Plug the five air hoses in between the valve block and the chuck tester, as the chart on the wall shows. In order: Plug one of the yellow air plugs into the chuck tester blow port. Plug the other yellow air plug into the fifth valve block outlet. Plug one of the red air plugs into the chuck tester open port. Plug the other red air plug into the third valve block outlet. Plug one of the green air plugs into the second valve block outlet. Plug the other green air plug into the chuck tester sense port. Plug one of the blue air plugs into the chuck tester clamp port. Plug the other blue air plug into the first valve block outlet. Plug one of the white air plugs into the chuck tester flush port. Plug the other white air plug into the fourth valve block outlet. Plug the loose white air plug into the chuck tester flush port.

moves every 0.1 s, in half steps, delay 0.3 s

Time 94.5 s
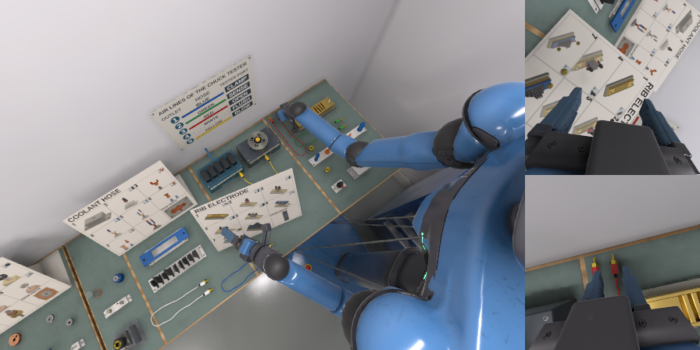C571 R510774428470582549586500552032e579710340 L462732272432557547443420516094e570714208

hold
R501500502
R500500503
hold
hold
hold
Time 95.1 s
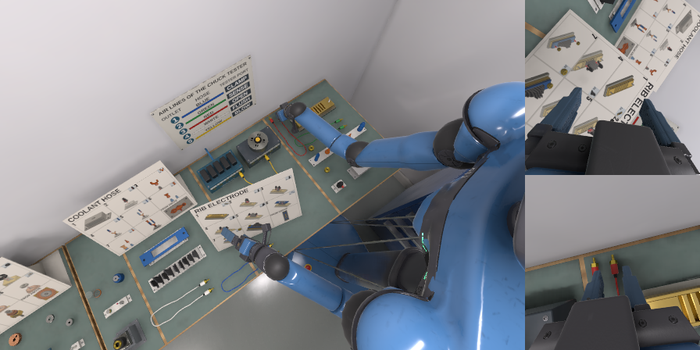C571 R510774428471582549586500552032e579709340 L462732272432557547443419516094e570714208

R498522504500502500500
R497544510
R494548512500502500500
R494542512
R494534509
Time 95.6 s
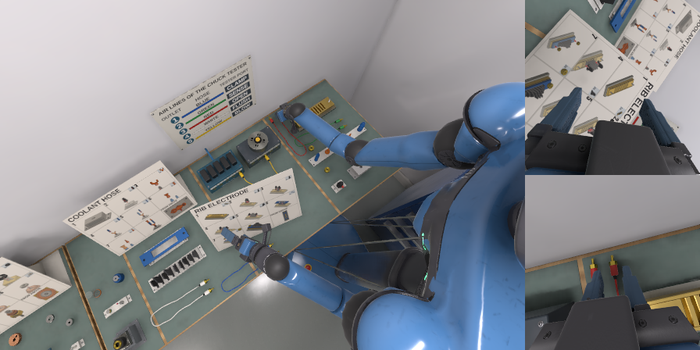C571 R509777429471582549586500551032e578709341 L462731272432557547443419516094e570714208

R496524505
R500512503
R500506500
R500502500
hold
